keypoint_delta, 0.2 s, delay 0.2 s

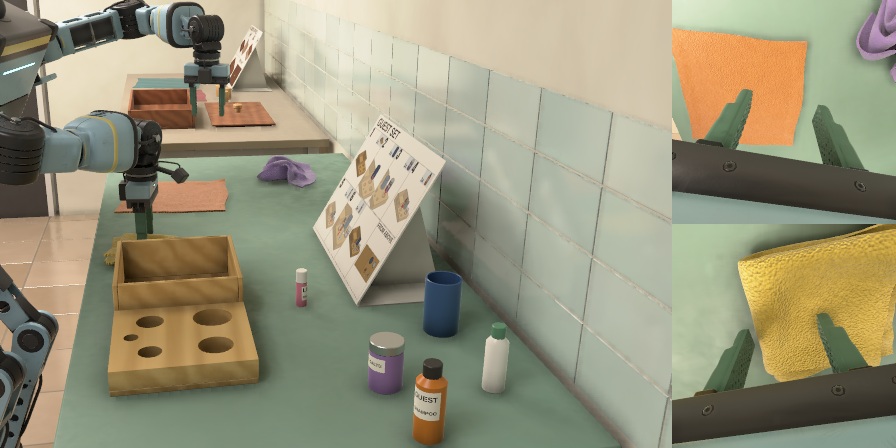R -386 557 1523, 0 100 0, 7 0 -100, 62. L -325 386 2001, -1 100 0, 100 1 -2, 60. Base. Camera 1391, 1 33 95, 100 -2 0

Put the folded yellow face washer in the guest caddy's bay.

R500509499 L500500500 B500500500
